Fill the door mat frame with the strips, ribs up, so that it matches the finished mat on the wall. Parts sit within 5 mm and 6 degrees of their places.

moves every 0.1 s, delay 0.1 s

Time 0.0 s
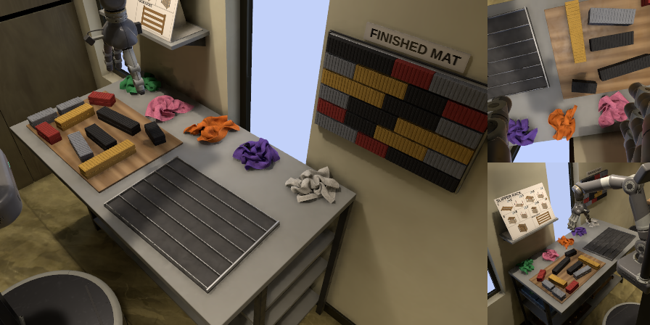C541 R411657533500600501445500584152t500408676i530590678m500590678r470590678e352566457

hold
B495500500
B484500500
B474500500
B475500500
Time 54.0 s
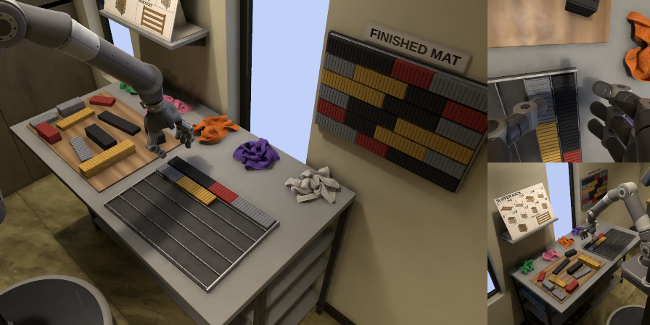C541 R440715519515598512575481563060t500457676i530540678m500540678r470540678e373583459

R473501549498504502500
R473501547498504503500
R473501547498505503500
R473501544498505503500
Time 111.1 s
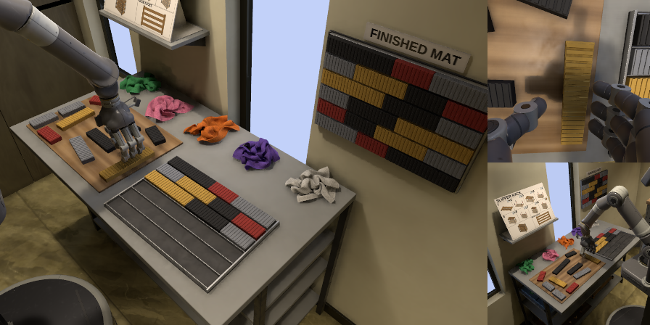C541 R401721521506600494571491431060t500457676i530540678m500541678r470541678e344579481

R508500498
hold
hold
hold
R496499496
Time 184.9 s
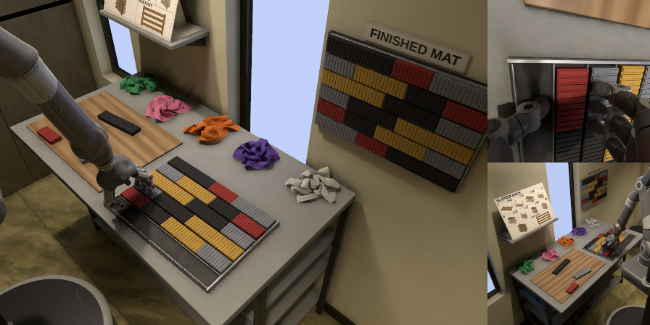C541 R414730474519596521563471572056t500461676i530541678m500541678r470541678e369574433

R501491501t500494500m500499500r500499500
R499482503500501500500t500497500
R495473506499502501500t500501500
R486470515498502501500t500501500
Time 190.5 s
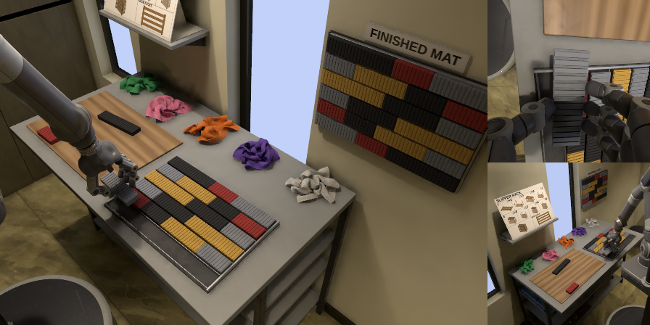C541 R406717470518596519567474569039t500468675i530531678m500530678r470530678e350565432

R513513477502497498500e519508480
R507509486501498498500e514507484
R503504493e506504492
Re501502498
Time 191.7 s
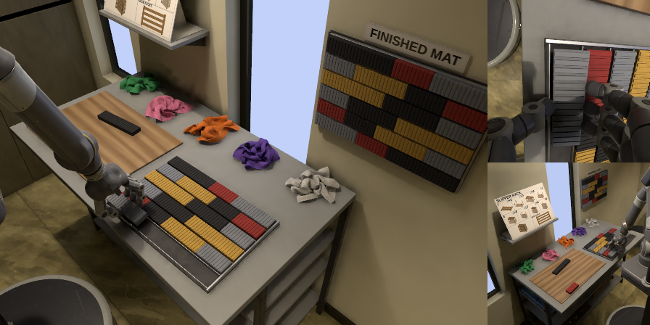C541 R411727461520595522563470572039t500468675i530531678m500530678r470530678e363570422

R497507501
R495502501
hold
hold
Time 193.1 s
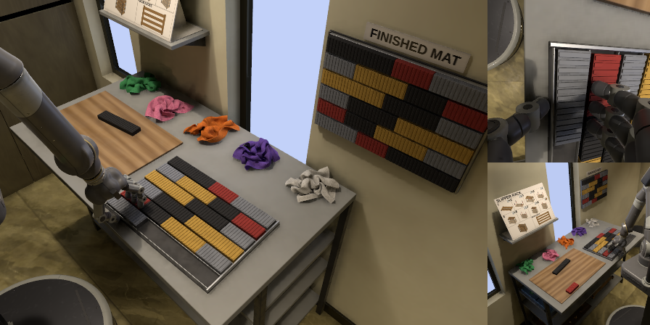C541 R410730461519596522562471572057t500460675i530540678m500540678r470539678e367573422

R500496500
R500490500t500499500
R499482502
R496472507499500500500e467483512
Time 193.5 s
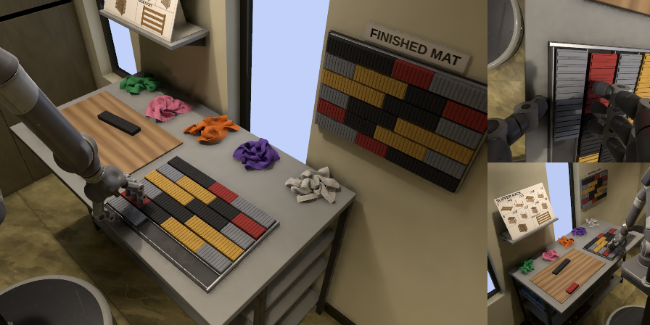C541 R410727461519596522562470572060t500458676i530541678m500541678r470540678e364571421

R491469517499500501500
R482474532499500502500
R477484542498500502500e476492523
R474493547498500502500e488497520
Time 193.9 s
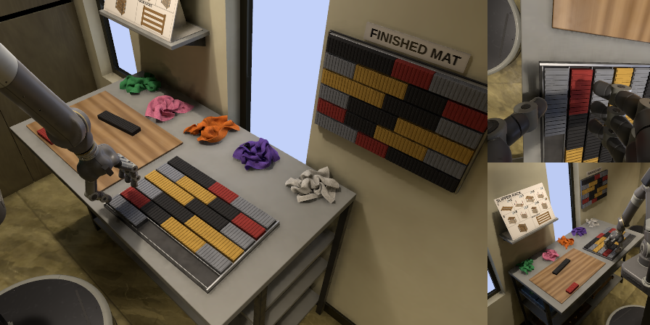C541 R404715471518596521563473573060t500457676i530541678m500541678r470540678e349564429

R472498547498500502500e494499520
R470499546e496500520
R469500545499500501500e497501519
R468500543499500502500e497502519
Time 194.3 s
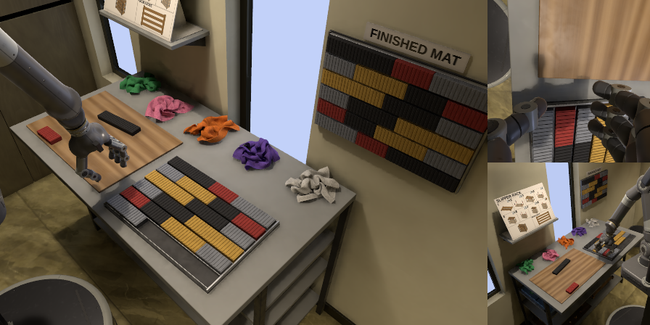C541 R391714492516597518563476574060t500457676i530541678m500541678r470540678e345563439

R468500541499500502500e496503520
R466501540499500502500
R465501541499500502500
R463500540499500502500
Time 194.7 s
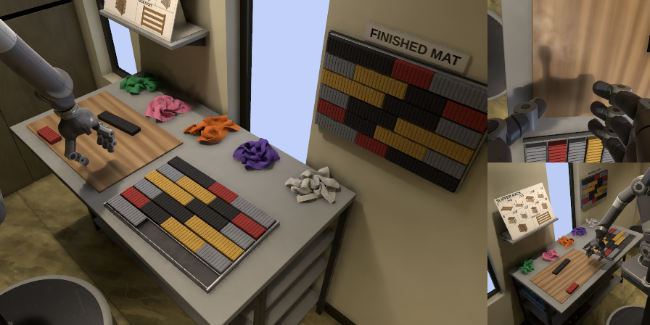C541 R377714511514598515564480574060t500457676i530541678m500541678r470540678e343565448

R461499539499500502500
R460499538499500501500
R459500537499499501500
R458501536499499502500
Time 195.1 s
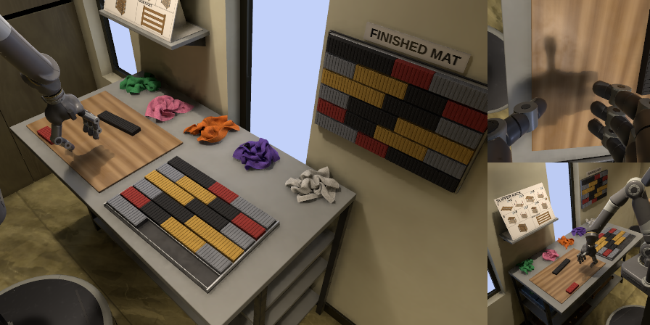C541 R359714528512598513565483574060t500457676i530541678m500541678r470540678e340567459

R457501535498500502500
R456500533498500502500
R455500530499500502500
R455503528499500502500
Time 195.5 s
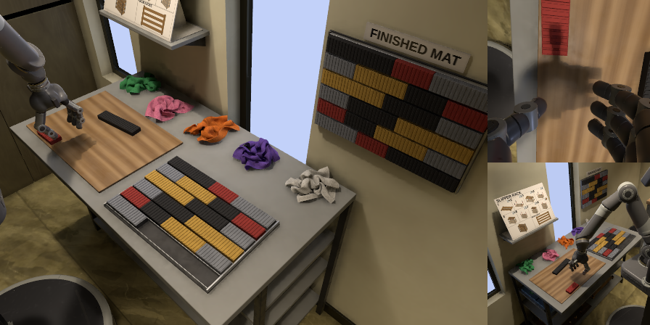C541 R340714544509599509565487575060t500457676i530541678m500541678r470540678e336571470

R457507526
R463511522499500502500
R471511516
R481510511500499501500
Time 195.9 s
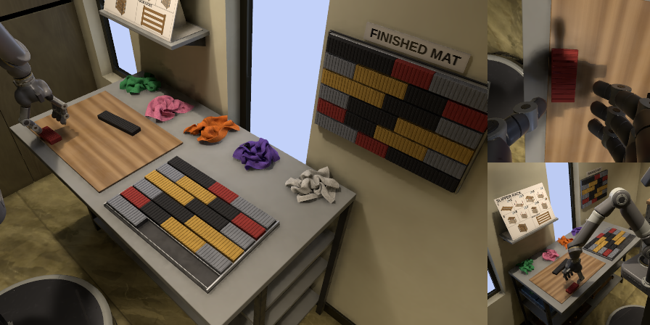C541 R322718554507599507565490575060t500457676i530541678m500541678r470540678e331576481

R489507506500499501500
R496503502500500501500
hold
R500500500
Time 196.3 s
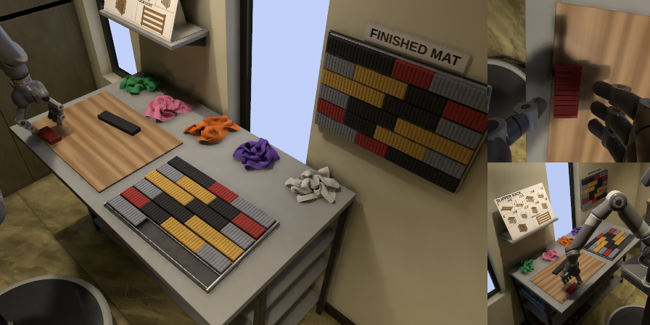C541 R318721557506600507565491575060t500457676i530541678m500541678r470540678e330579486

R500500500
R500503500
R500511499
R500519499
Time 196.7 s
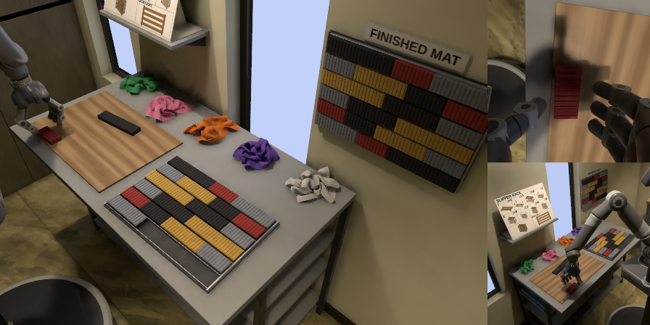C541 R318722557506600507565491575060t500457676i530541678m500541678r470540678e330579486

R500520500
R501516500t500507500i500493500m500493500r500493500
R501510499t500512500i500488500m500488500r500488500
R500505500t500512500i500488500m500488500r500488500
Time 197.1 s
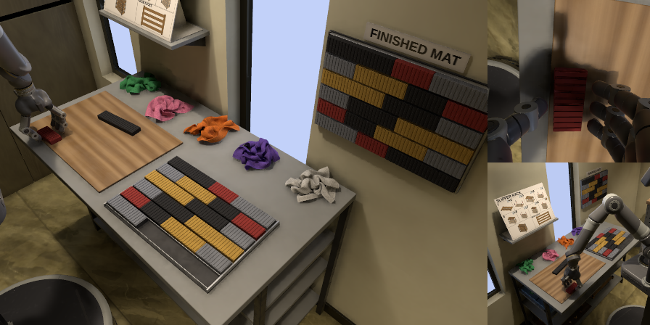C541 R318730557506600507565491575055t500460676i530538678m500538678r470537678e330583491

Rt500505499i500498500m500497500r500498500
Rt500511497i500496499m500496499r500496499
Rt500520493i500491497m500491497r500492497
Rt500522492i500488496m500489496r500489496
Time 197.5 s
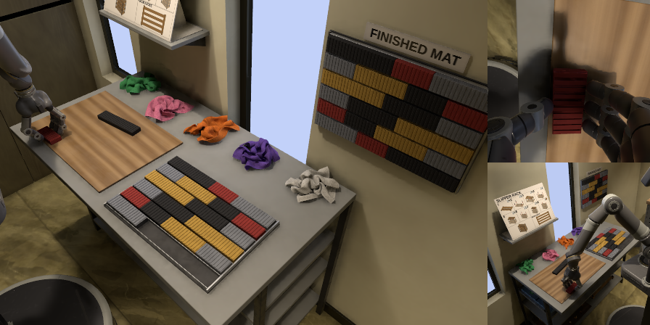C541 R318730557506600507565491575041t500467675i530532678m500531678r470531678e329584492

R500497500t500523492i500486496m500486496r500486496
R500491499r500487497
R501483498e505491489
R506472496
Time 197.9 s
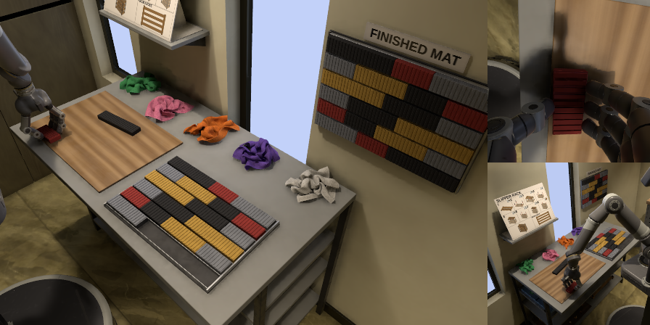C541 R318728556506600507565491575039t500468675i530531678m500531678r470531677e329583491

R514468490500500499500
R524472480501500499500
R533480472501500499500
R538490467501501499500
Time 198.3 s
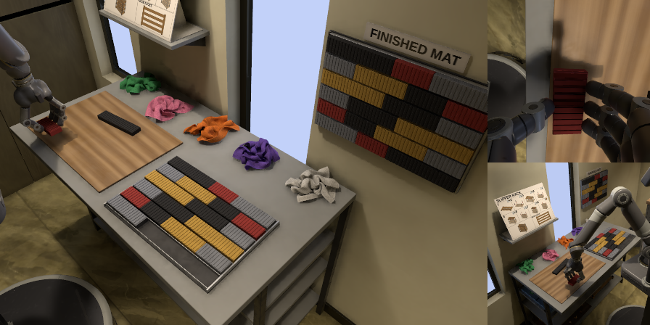C541 R326715550507599509565489575039t500468675i530531678m500531678r470531677e332575479

R541498466
R542502465501500499500
R542502465
R540500465501500498500
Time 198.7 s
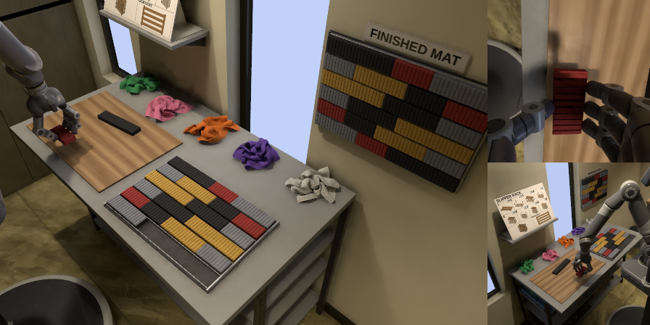C541 R344715534509599511565486575039t500468675i530531678m500531678r470531677e335569466

R539500465
R537499464501500499500
R538498463501501499500
R538499463501501498500
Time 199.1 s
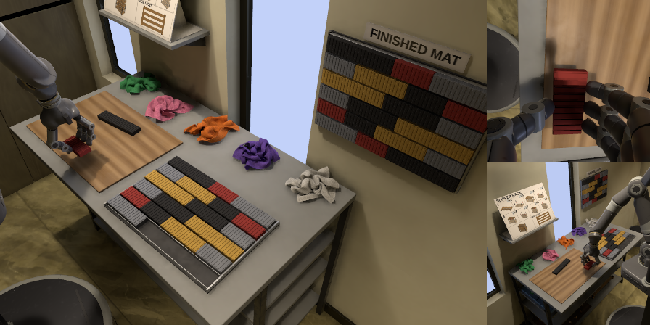C541 R361714518510599513565484575039t500468675i530531678m500531678r470531677e338565456

R538501464
R538500465500500498500
R537499464501500498500
R535499463
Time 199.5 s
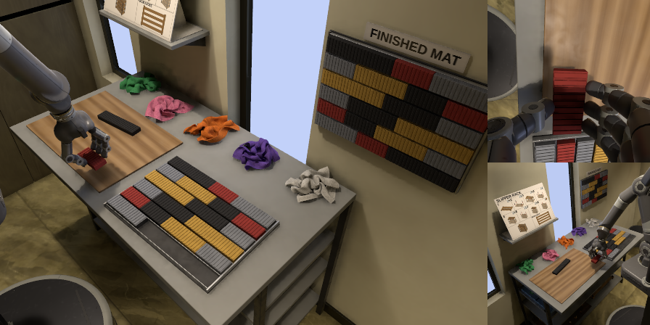C541 R378714502513598514564481574039t500468675i530531678m500531678r470531677e341564447

R536499462501500499500
R539498462501500498500
R539498461501501498500e508501484
R538499461e510502484
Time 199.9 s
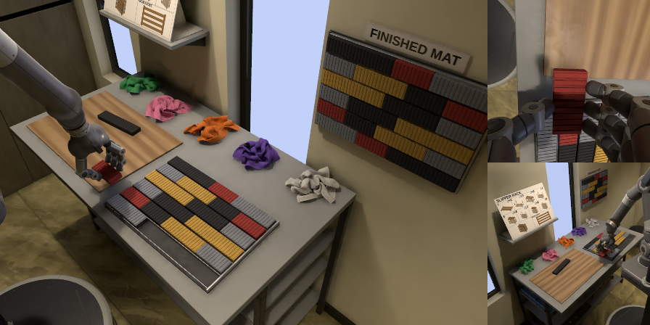C541 R395714485515598516564478574039t500468675i530531678m500531678r470531677e345563438

R537500461501500499500e513503480
R536501460501500498500
R536501460501500498500
R534501460
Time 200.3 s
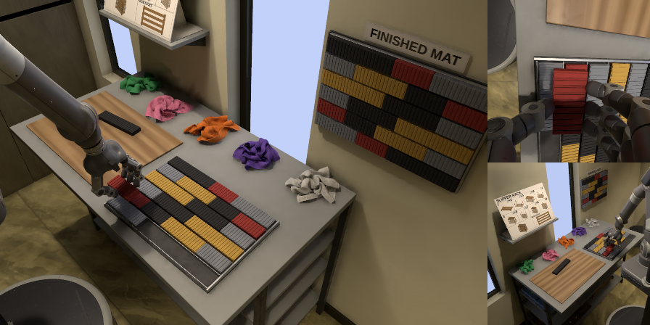C541 R411714468516597518564475573039t500468675i530531678m500531678r470531677e351565429

R535502460501500498500
R534505460
R532509462501501498500
R527513469
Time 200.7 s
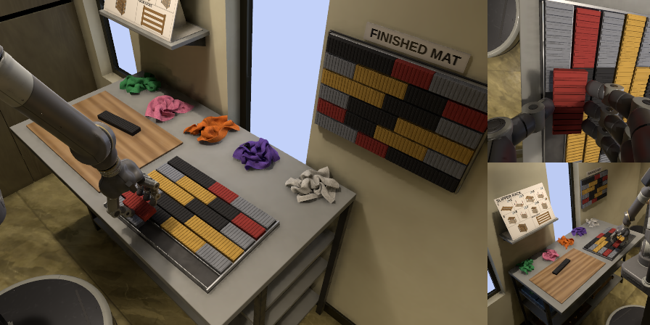C541 R426716450518596520563473573039t500468675i530531678m500531678r470531677e358569417

R520514477501500499500
R512512486
R506508492500500499500
R503503497
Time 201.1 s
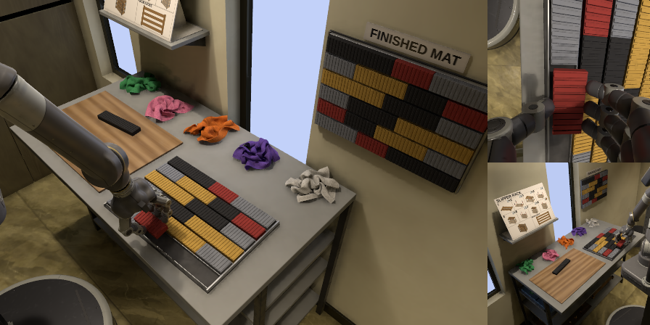C541 R434722441519596522563471572039t500468675i530531678m500531678r470531677e366574408

hold
hold
hold
R500500500
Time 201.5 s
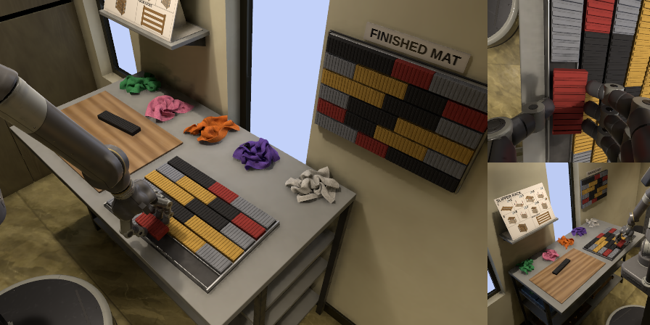C541 R435722440519596521563471572039t500468675i530531678m500531678r470531677e367575408

R500504500
R499513500501500499500
R499518500
R499516500
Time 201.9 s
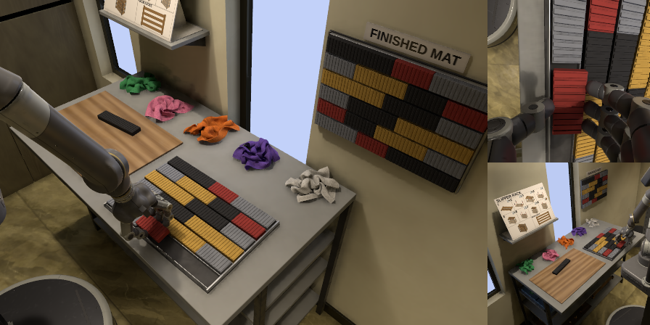C541 R434726440520595522563470572039t500468675i530531678m500531678r470531677e369577407

R498511502
R496505502
R496501501
R497499500
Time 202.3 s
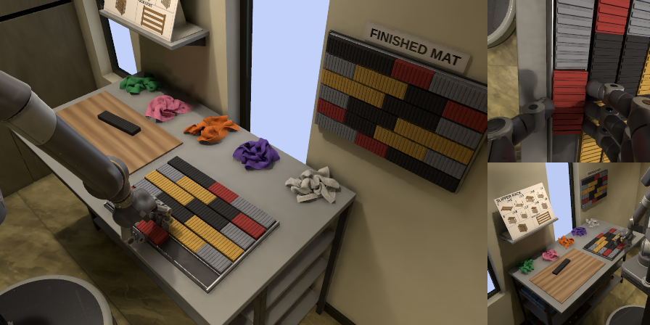C541 R433730441520595522563470572039t500468675i530531678m500531678r470531677e372579406

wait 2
R499500500t500519494i500488497m500489497r500488497
R499501500t500508498i500495499m500495499r500495499
Rt500499500i500501500m500501500r500501500
Rt500498500i500502500m500502500r500502500
Rt500497500i500503500m500503500r500503500
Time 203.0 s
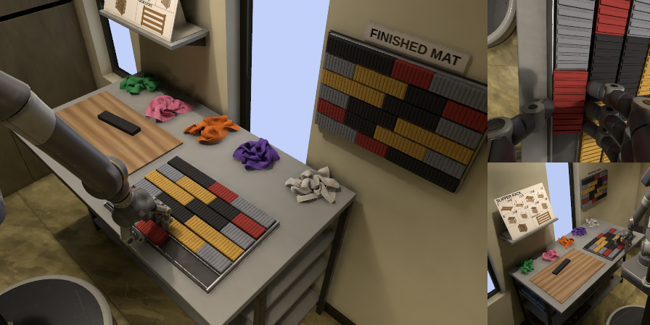C541 R433730441520595522563470572041t500468675i530532678m500532678r470531678e372579406

Rt500496500i500504500m500503500r500503500
Rt500492500i500508500m500508500r500508500
Ri500506500m500506500r500506500
hold
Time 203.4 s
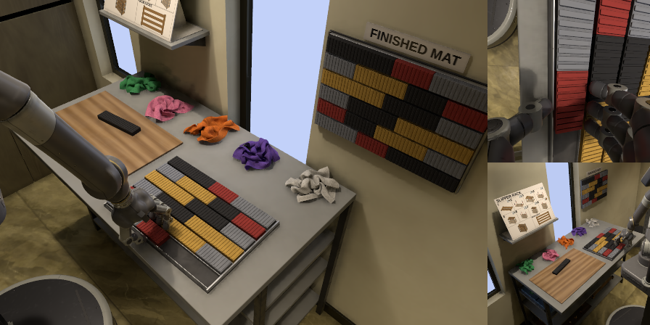C541 R433730441520595522563470572049t500463675i530537678m500536678r470536678e372579406

R500497500t500497501
R500492500t500498501
R499484501
R497474505
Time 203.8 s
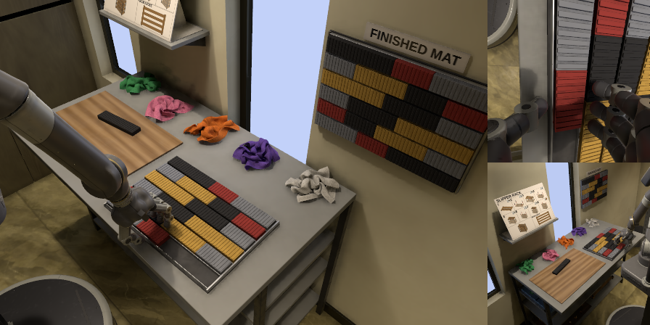C541 R433729441520595522563470572058t500458676i530540678m500540678r470540678e371578406

R494469514500499501500
R489472529499499501500
R484481542498499502500
R480491548498499502500
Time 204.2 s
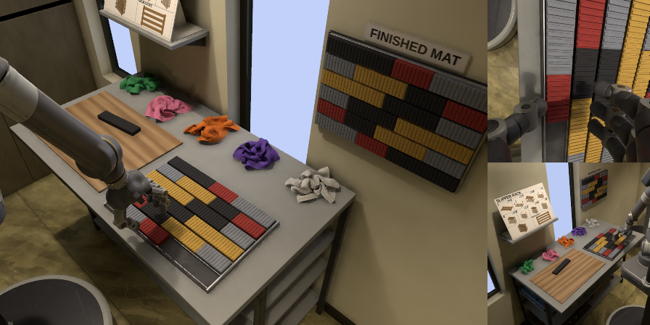C541 R430717448520596522562471572059t500457676i530540678m500540678r470540678e361571413

R479497548
R480500546499499501500
R480501546498499502500
R480500548498499502500
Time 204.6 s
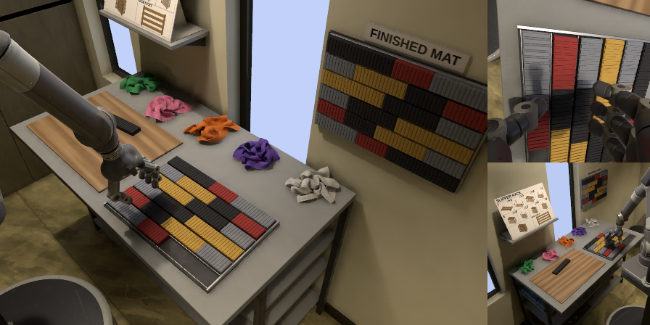C541 R421714469517597519562474574059t500457676i530540678m500540678r470540678e358568427

R479499549
R478499549499499501500
R479499549499498501500
R482500550499498501500
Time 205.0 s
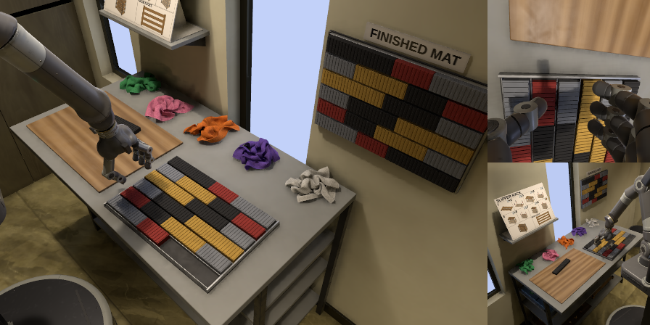C541 R412714490515597517562477575059t500457676i530540678m500540678r470540678e356568440

R482500549499499502500
R480500548498499502500
R479500548
R479500548499499501500
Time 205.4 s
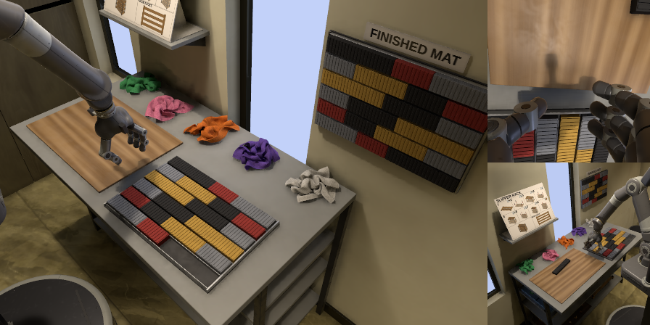C541 R403714512512598515561481577059t500457676i530540678m500540678r470540678e355570453

R479501547499499501500
R479501547499499501500
R479500547499498501500
R480500547499498501500
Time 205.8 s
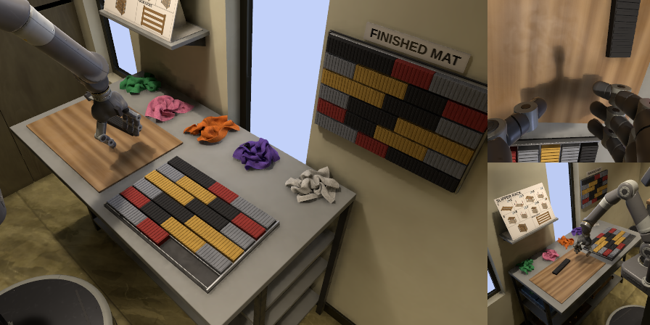C541 R394715534510599513560484578059t500458676i530540678m500540678r470540678e353574466

R481500548499499501500
R480500549499499501500
R480501548499499501500
R481503548499499501500
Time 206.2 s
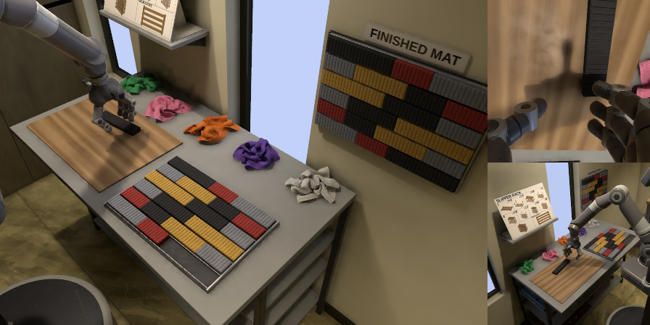C541 R385715555508599510559487580059t500458676i530540678m500540678r470540678e352581478

R482506545499499501500
R484510538499499501500
R487511529500499501500
R491510518500499501500
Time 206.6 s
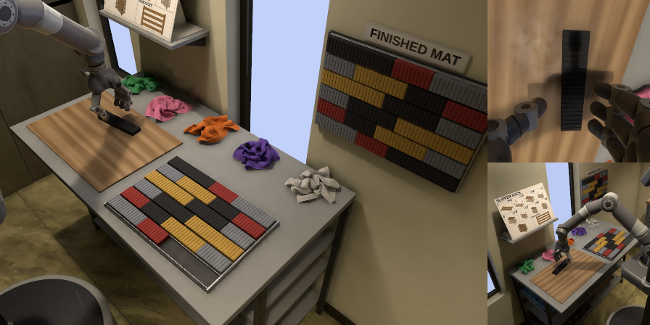C541 R377718575506600507558490581059t500458676i530540678m500540678r470540678e351591492

R495507509
hold
R500501500
hold
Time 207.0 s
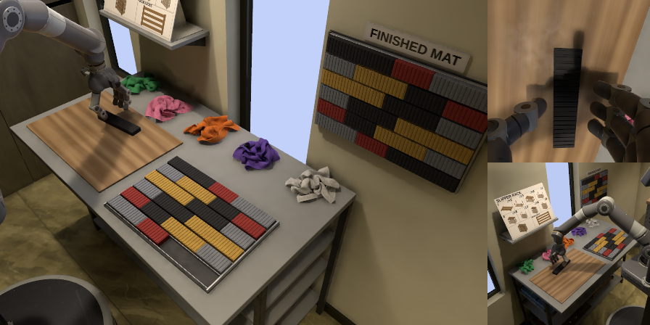C541 R375721580505600507558491581059t500458676i530540678m500540678r470540678e350596496

hold
R506500496
R511500493
R511503492
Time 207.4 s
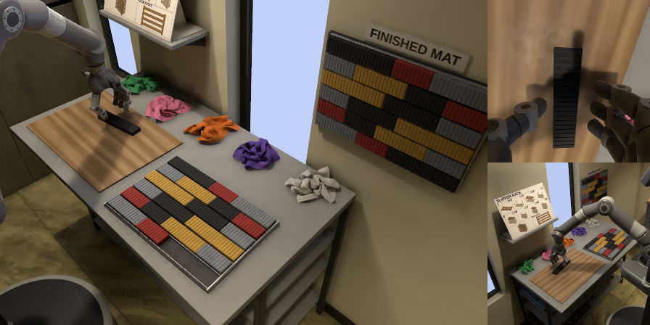C541 R375721580506600507558491581059t500458676i530540678m500540678r470540678e351595496

R507508493
R504514496
R502517498
R500515499
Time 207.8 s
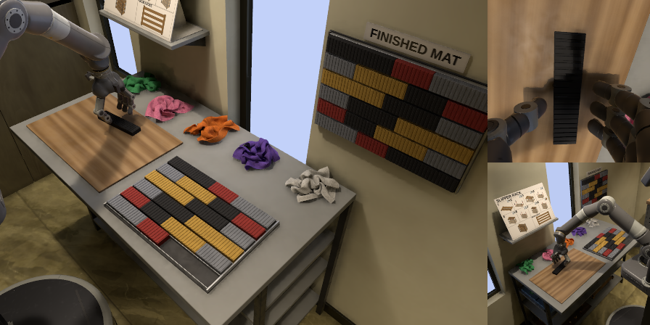C541 R379724577505600507558491581059t500458676i530540678m500540678r470540678e353596495

R500511499t500504500i500496500m500496500r500496500
R500507499t500512500i500488500m500488500r500489500
R500504500t500512500m500488500r500489500
R500502500t500503499i500499500m500499500r500499500
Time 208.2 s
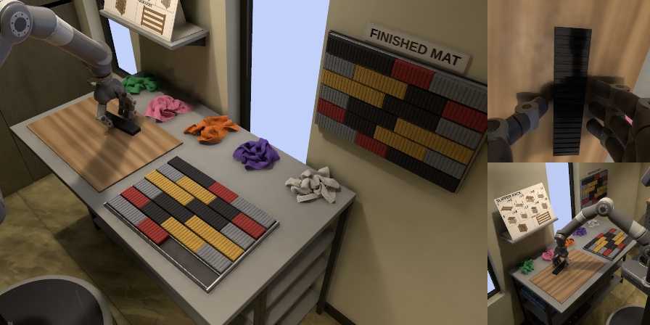C541 R379730576505600507558491581052t500461676i530536678m500536678r470536678e354599497

Rt500509497i500497499m500497499r500497499
Rt500517494i500493498m500492498r500493498
Rt500523492i500488497m500487496r500488497
R500498500t500520493m500488497
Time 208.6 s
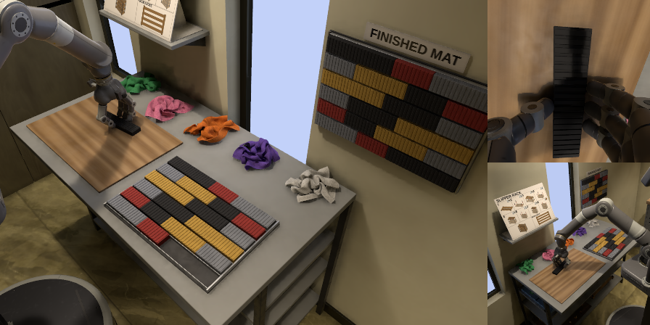C541 R379730576505600507558491581040t500468675i530532678m500532678r470532677e354599497

R500493500t500521493i500487497m500486496r500487497
R500486500
R503475496
R507468489500500499500i500488497m500487497e501480481
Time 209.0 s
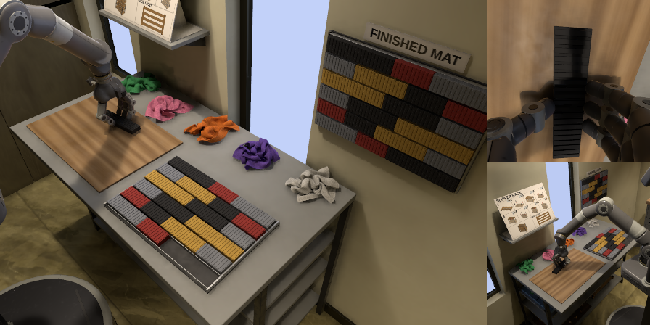C541 R379727577506600507558491581039t500469675i530531677m500531678r470531677e354597496

R514470475501501499500e503475473
R520478461501501500500
R524487453501501500500
R526494450501501499500
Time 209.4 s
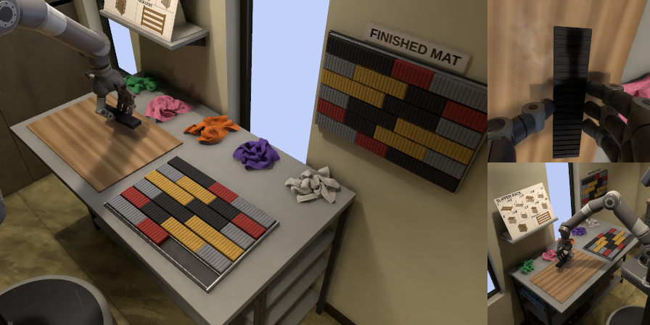C541 R385715566507599509558489581039t500469675i530531678m500531678r470531677e354587485

R526499451501501499500
R526501453501501499500
R526502453
R525502453500501499500
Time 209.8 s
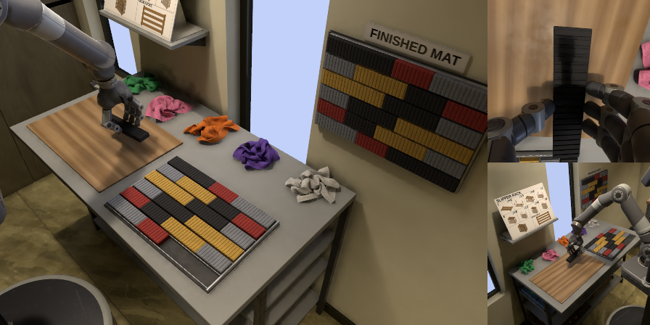C541 R396714544509599511559486579039t500469675i530531678m500531678r470531677e357579471

R525502453501501499500
R526500453
R526499452501501499500
R525498453
